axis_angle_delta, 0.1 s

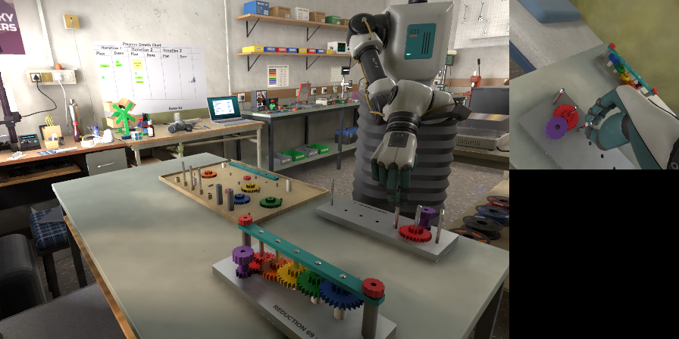R 632 -159 907, 2 3 -100, 92 -39 1, 5, tips 15 35 123, 23 53 125, 6 57 125, -10 43 56, -22 41 51. Base. Camera 1259 -332 1160, -93 -19 -30, -20 98 -3

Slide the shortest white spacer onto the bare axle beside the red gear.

position: 0.0 0.0 -0.6; rotation: 0.47 -0.84 -0.26 0.1; gripper: 0.0; thumb: -0.1 0.8 -0.2; index: -0.1 0.0 0.0; middle: 0.0 -0.8 -0.4; ring: 0.0 0.0 0.0; little: 0.1 -0.1 0.1
